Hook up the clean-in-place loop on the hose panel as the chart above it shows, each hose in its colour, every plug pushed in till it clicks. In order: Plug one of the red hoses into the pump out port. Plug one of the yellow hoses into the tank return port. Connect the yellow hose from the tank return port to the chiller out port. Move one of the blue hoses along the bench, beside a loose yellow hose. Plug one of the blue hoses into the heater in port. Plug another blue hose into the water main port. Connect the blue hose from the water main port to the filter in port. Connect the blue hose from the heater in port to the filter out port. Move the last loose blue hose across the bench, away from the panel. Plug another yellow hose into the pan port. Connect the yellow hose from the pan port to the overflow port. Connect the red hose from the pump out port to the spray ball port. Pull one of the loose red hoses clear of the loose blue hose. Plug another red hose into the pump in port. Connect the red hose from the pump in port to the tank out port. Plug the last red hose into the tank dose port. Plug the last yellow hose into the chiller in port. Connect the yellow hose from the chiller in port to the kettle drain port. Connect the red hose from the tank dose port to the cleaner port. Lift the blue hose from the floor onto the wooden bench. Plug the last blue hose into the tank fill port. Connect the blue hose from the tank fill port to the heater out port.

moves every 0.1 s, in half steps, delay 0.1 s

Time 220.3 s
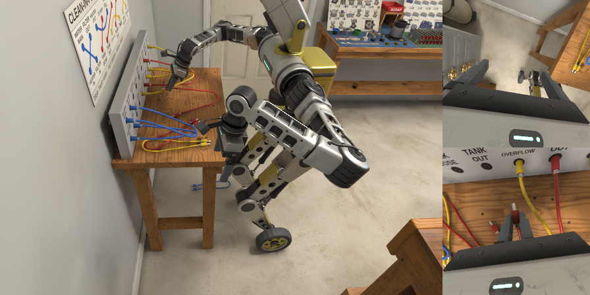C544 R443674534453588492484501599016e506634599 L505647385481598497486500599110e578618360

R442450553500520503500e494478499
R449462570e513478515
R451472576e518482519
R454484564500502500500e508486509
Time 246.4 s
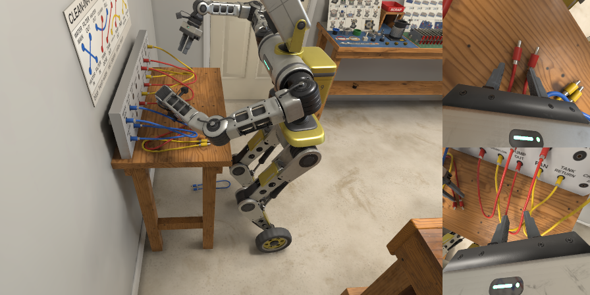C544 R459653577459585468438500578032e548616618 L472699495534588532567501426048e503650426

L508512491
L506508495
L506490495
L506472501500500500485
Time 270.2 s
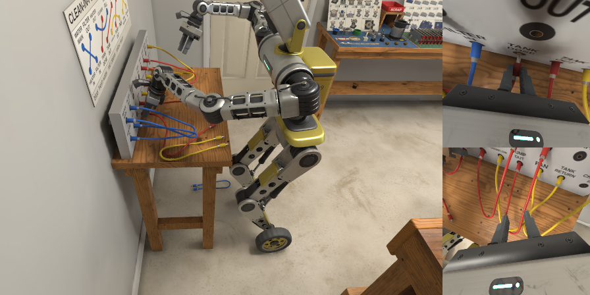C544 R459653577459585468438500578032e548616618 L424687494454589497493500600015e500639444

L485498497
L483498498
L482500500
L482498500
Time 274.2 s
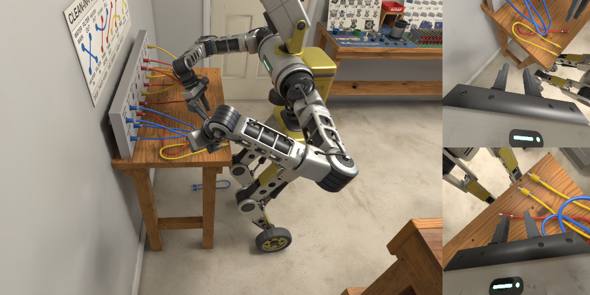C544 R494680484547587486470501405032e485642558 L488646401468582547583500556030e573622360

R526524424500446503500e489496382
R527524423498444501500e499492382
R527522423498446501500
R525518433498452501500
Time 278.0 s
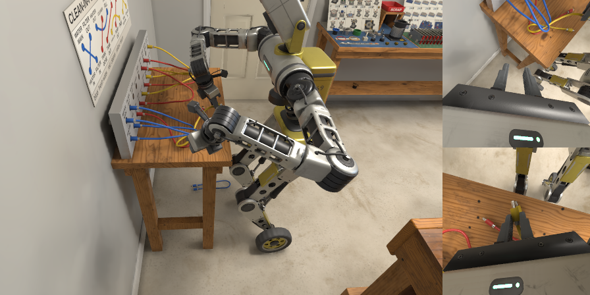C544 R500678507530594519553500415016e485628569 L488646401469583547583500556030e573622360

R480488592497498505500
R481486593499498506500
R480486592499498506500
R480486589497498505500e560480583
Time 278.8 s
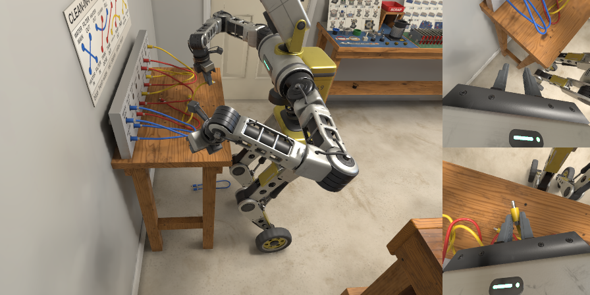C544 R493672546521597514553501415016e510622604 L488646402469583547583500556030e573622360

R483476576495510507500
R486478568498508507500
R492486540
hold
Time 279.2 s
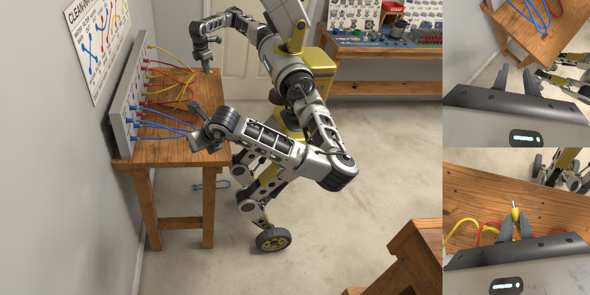C544 R490668559518598510548500412016e523621611 L488646402469583547583500556030e573622360

R498500501
R500500500500502500500
R500496497498504501500
R493480482495510507500
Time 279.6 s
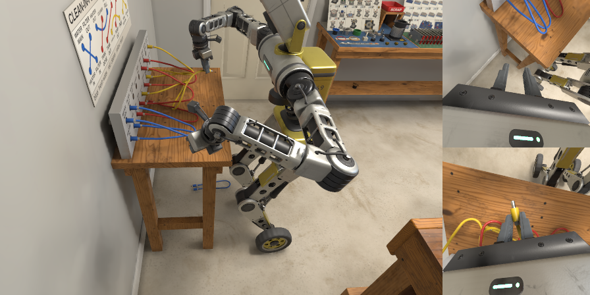C544 R490667559518598510547500412016e523621611 L488646402469583547583500556030e573622360

R486458465492520512500
R479440452490528513500
R474430449490532516500
R474430449490532519500e473474483
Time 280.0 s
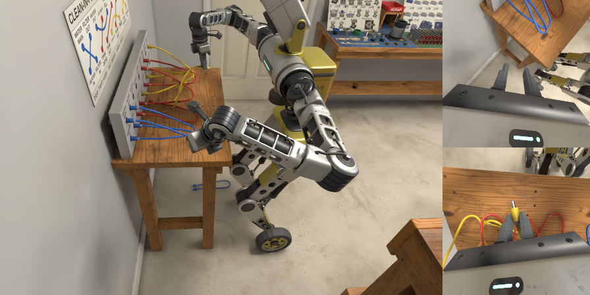C544 R485656550509600501530499405016e518618609 L488646402469583547583500556030e573622360

R477432449490534519500
R481430446487536516500
R485428440487538513500
R484432433485542507500
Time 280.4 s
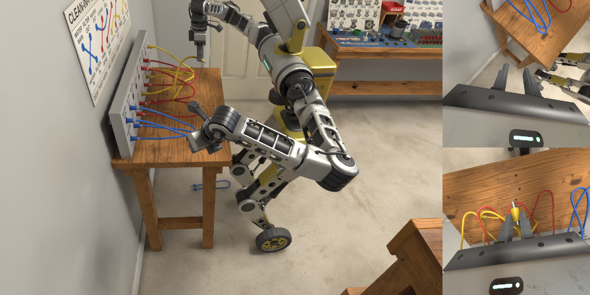C544 R481641538497600492504492400016e511612604 L488646402469583547583500556030e573622360

R482438427481546502500
R480442426478546502500
R482446427477546503500e473470468
R484450427477546503500e478466467
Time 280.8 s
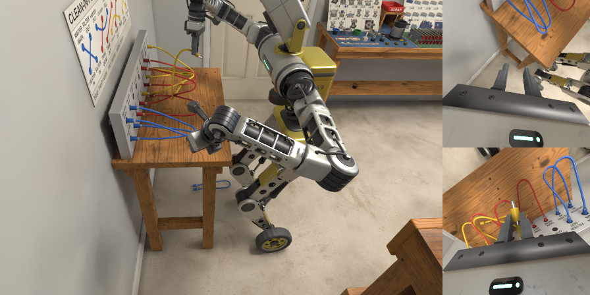C544 R477628523491597480471478407016e503606596 L488646402469583547583500556030e573622360

R486452429478546505500
R488454429478546502500
R491456432480544498500
R492462434482540494500
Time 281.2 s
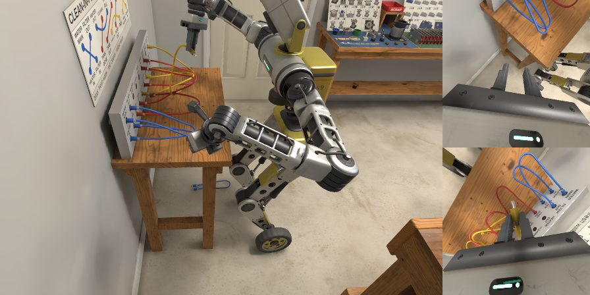C544 R474618507482593469442465426016e498599587 L488646402469583547583500556030e573622360

R494466435480538491500
R495470437480536488500
R495472437480534488500e489476465
R494474435480534491500
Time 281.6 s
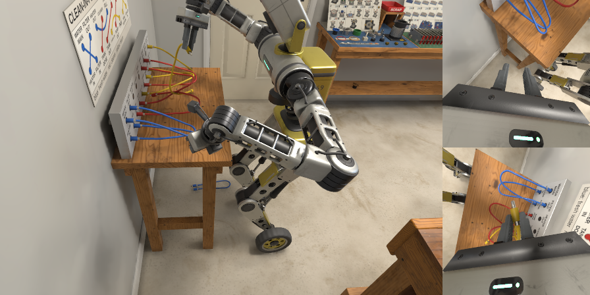C544 R473612494480590461422461451016e494594579 L488646402469583547583500556030e573622360

R494474435478534492500
R493476441478530495500
R493480451481526495500
R496488473489516499500
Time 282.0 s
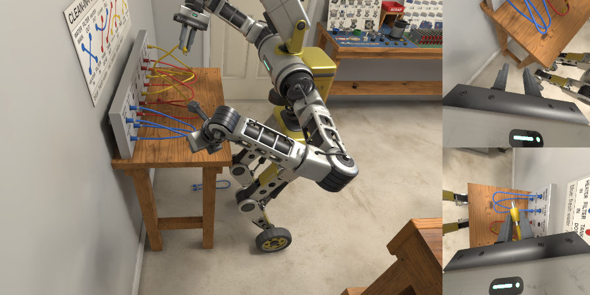C544 R471607481474584453412460476016e492591572 L488646402469583547583500556030e573622360

hold
hold
hold
hold
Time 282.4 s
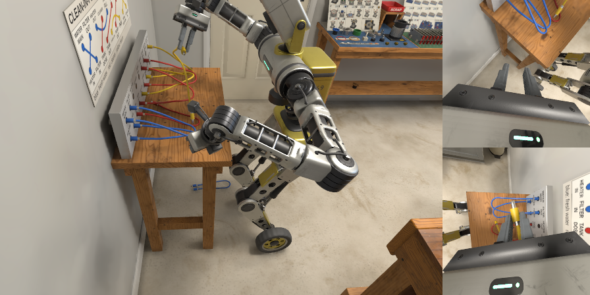C544 R471606480473583452411459479016e492591571 L488646402469583547583500556030e573622360

hold
hold
hold
hold
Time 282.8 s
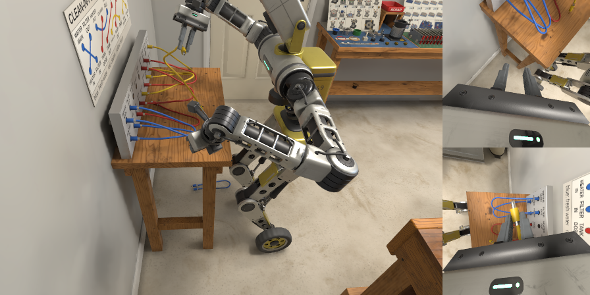C544 R471606480473583452411459479016e492591571 L488646402469583547583500556030e573622360

hold
hold
hold
hold
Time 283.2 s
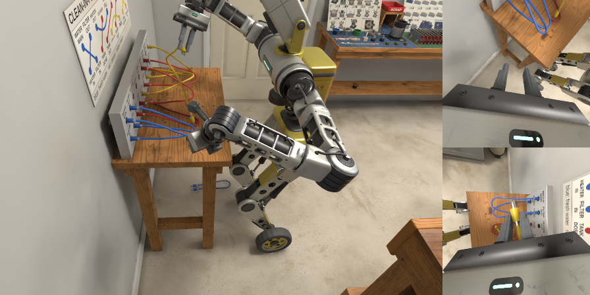C544 R471606480473583452411459479016e492591571 L488646402469583547583500556030e573622360

hold
hold
hold
hold
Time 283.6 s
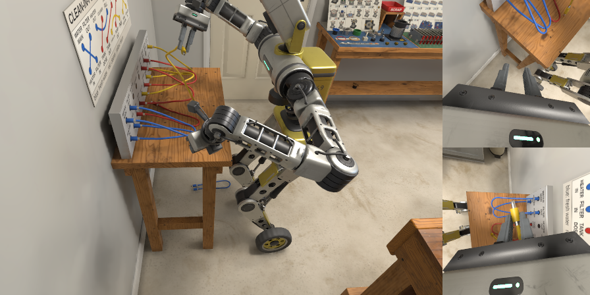C544 R471606480473583452411459479016e492591571 L488646402469583547583500556030e573622360

hold
hold
hold
hold
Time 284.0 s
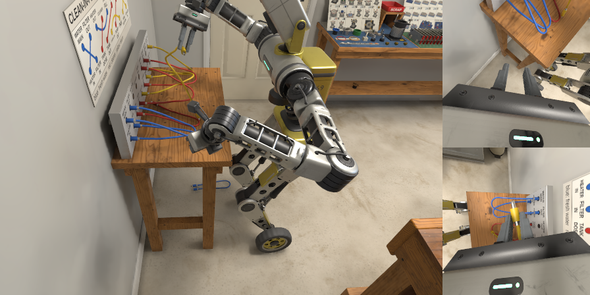C544 R471606480473583452411459479016e492591571 L488646402469583547583500556030e573622360

hold
hold
hold
hold
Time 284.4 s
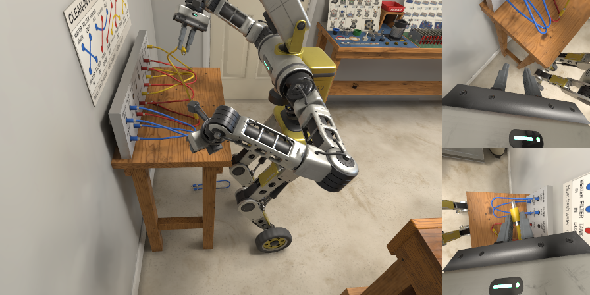C544 R471606480473583452411459479016e492591571 L488646402469583547583500556030e573622360

hold
hold
hold
hold
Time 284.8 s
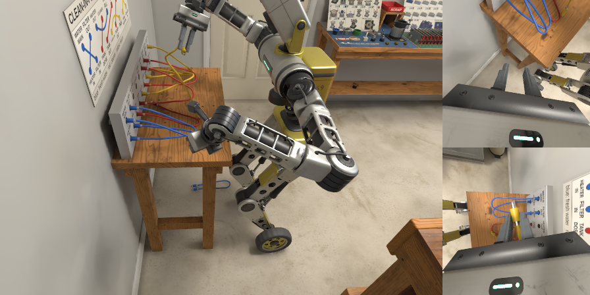C544 R471606480473583452411459479016e492591571 L488646402469583547583500556030e573622360

hold
hold
hold
hold
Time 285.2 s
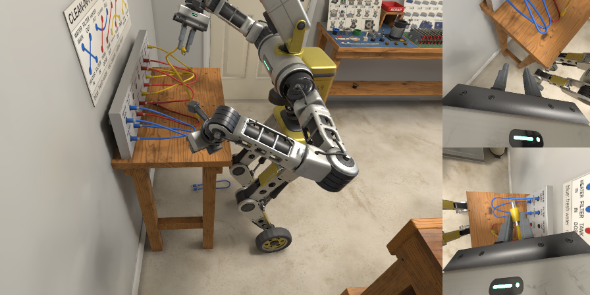C544 R471606480473583452411459479016e492591571 L488646402469583547583500556030e573622360

hold
hold
hold
hold
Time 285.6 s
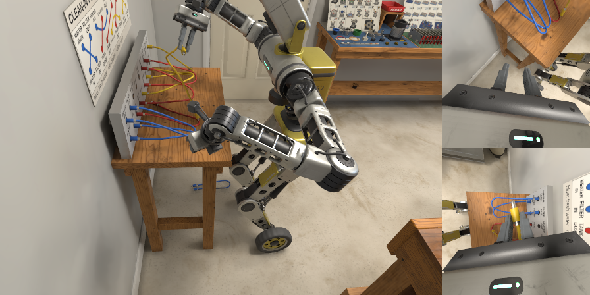C544 R471606480473583452411459479016e492591571 L488646402469583547583500556030e573622360

hold
hold
hold
hold
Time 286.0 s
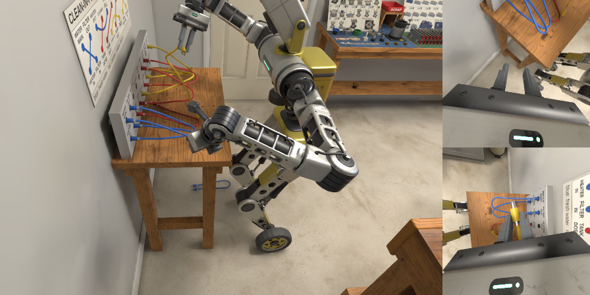C544 R471606480473583452411459479016e492591571 L488646402469583547583500556030e573622360

hold
hold
hold
hold
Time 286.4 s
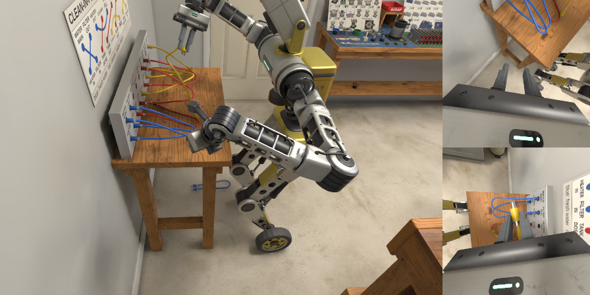C544 R471606480473583452411459479016e492591571 L488646402469583547583500556030e573622360

hold
hold
hold
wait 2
R505492519501506502500
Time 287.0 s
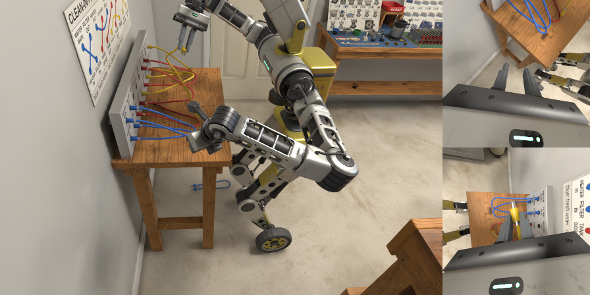C544 R471606480473583452411459479016e492591571 L488646402469583547583500556030e573622360

R509484539504512505500
R513474560506518508500
R516472570506522508500e534478545
R518474576506522508500e538480546
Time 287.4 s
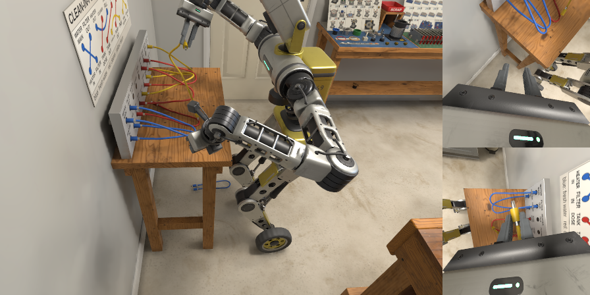C544 R473602489465583457411456487016e497588579 L488646402469583547583500556030e573622360

R516476580508522509500
R510482582508522506500
R505488584507522505500
R498496589505522503500
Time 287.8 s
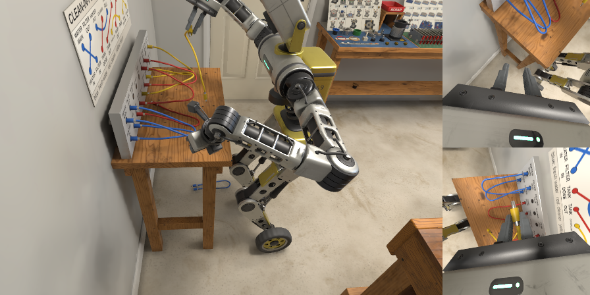C544 R476598507454583468413451499016e505587589 L488646401469583547583500556030e573622360

R492502592504522502500
R492506592504522499500e539524551
R492508592504520499500e541524547
R492508592504520499500e540530545
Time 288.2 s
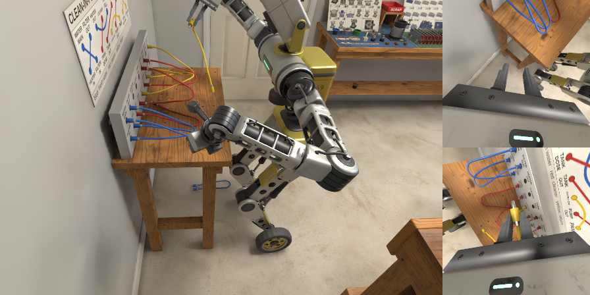C544 R475598526449583477414450512016e513593600 L488646402469583547583500556030e573622360

R491510593503520497500e540534542
R488514590503520497500
R486520584502520499500
R487528575500520497500
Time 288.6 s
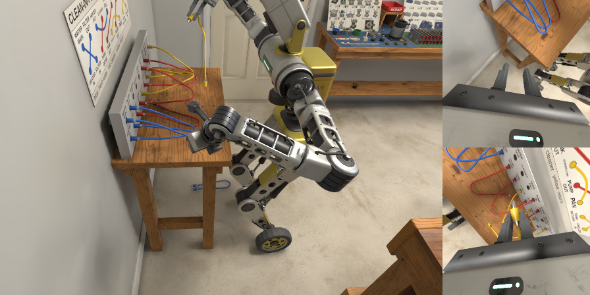C544 R473601546447584486416451524016e522600608 L488646402469583547583500556030e573622360

R486532568501518494500
R487536563501516494500
R486538558499518496500
R485542561497518497500
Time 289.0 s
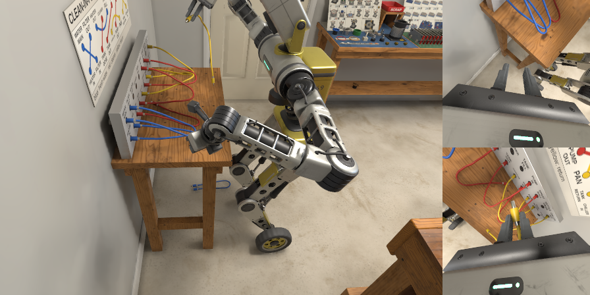C544 R470608561448585493419454535016e528608613 L488646401469583547583500556030e573622360

R482544564496518498500
R478546567494518499500
R475548570496518501500
R472548570497518503500
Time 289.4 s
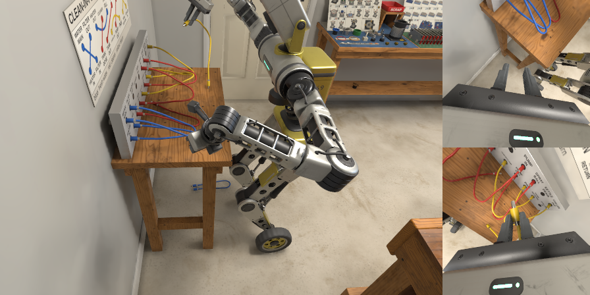C544 R466618575449586496424456548016e537615617 L488646402469583547583500556030e573622360

R471546568495518504500
R466546569494520505500
R463548572494520505500
R463548569497518505500
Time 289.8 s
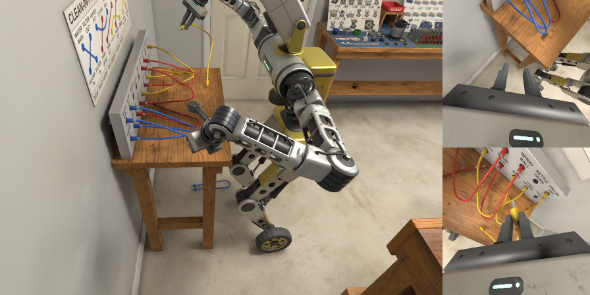C544 R459629590446584500432457560016e545619618 L488646402469583547583500556030e573622360

R467544564497516505500
R472534551498514504500
R479524538498510504500
R489512522500506503500
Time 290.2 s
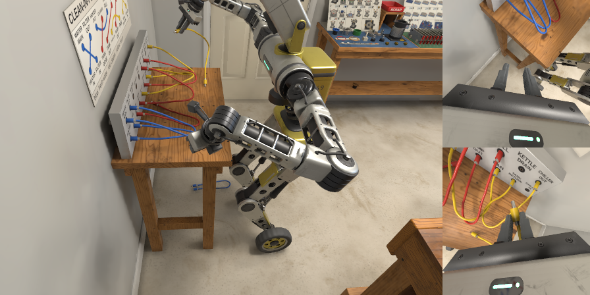C544 R453637602444583504441456568016e547620618 L488646402469583547583500556030e573622360

hold
R500500500
hold
hold
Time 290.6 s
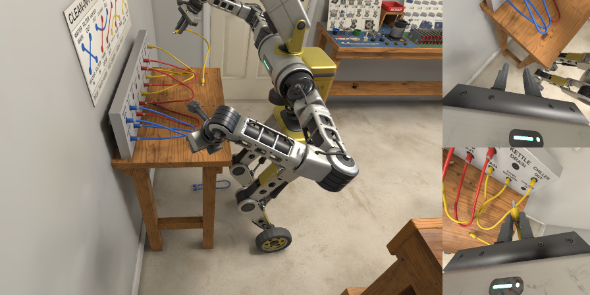C544 R452638604443582505443456569016e548620618 L488646401469583547583500556030e573622360

hold
hold
hold
hold
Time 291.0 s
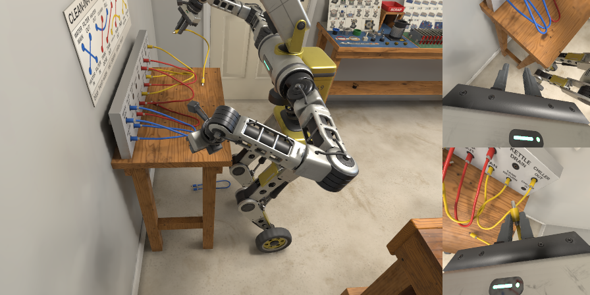C544 R452638604443582505443456569016e548620618 L488646402469583547583500556030e573622360

hold
hold
hold
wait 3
R479516499504512505500
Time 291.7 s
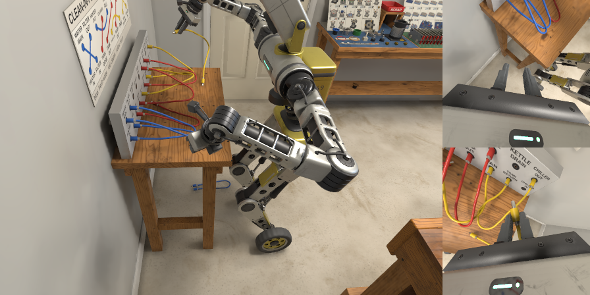C544 R452638604443582505443456569016e548620618 L488646402469583547583500556030e573622360

R456534500509524511500
R439550504516534516500
R428558507521540519500
R422562509524544519500
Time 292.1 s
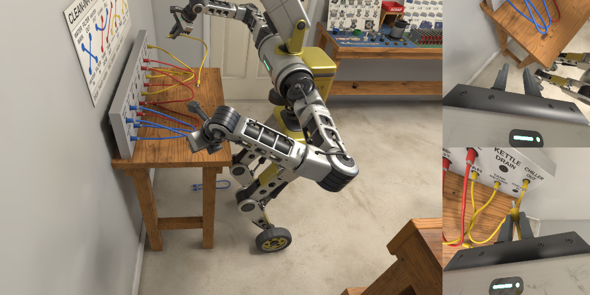C544 R440648605439574527465444575016e539619617 L488646402469583547583500556030e573622360

R421564511527544517500e402490469 Le499500498
R431568510524538514500
R444570507522532511500
R467582504514522504500
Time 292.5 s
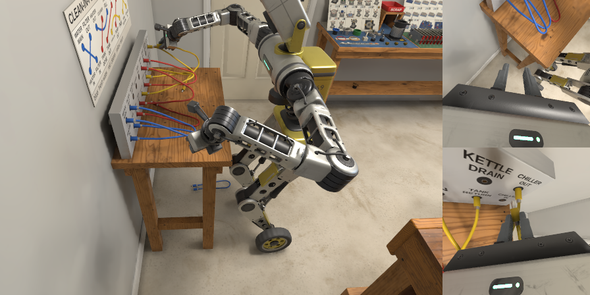C544 R425663607444561556492429570016e519619610 L488646402469583547583500556030e573622360

R484586500507510502500
R495584504
R499576508
R492558519500500500500e487514490
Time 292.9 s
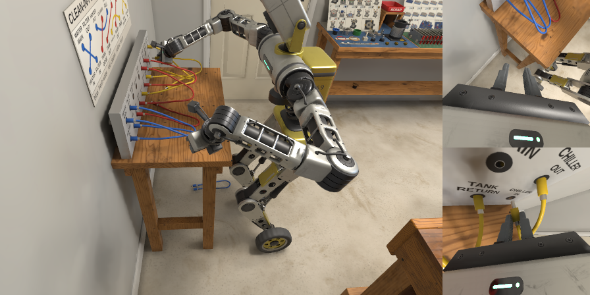C544 R422680608446559560496427568016e513624606 L488646402469583547583500556030e573622360

R487542531e492506494
R487522529
R491508518
R495502509
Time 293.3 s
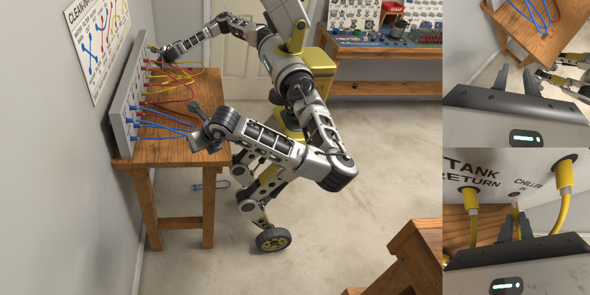C544 R420686613446559560496426568016e511625604 L488646401469583547583500556030e573622360

R496502508
R498502507
R498502507
hold
